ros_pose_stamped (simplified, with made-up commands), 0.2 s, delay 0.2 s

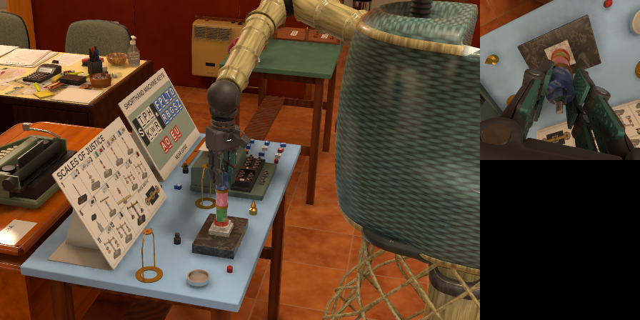R 521 -34 207, 1 -1 -100, 49 87 0, 27. Base. Camera -141 1404 997, 35 -83 -42, -92 -40 3
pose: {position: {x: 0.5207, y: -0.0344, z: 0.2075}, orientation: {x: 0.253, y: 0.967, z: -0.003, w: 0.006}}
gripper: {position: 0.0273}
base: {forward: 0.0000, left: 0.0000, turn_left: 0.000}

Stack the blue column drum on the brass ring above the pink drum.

pose: {position: {x: 0.5209, y: -0.0344, z: 0.2057}, orientation: {x: 0.253, y: 0.967, z: -0.003, w: 0.007}}
gripper: {position: 0.0425}
